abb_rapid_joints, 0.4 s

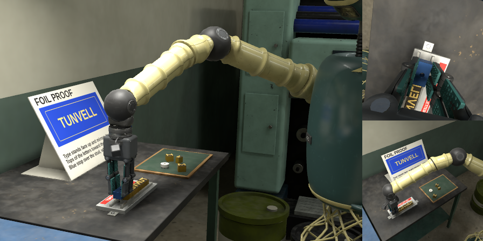R joints 115 -15 52 61 -44 -69 -13, 795 313 64, 0 1 -100, 94 -33 -1, 26. Torso joints 555. Base. Camera 632 1560 536, 0 -98 -22, -100 -1 2
MoveAbsJ [115.0,-14.6,52.2,60.6,-43.7,-68.7,-13.1], vmax, fine, tool0;
g_MoveTo 25.7;
Set_torso [555.1];
Set_base [0.0,0.0,0.0];

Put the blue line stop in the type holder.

MoveAbsJ [114.5,-14.8,51.7,60.7,-43.9,-68.0,-13.0], vmax, fine, tool0;
g_MoveTo 15.2;
Set_base [-0.1,0.0,0.0];
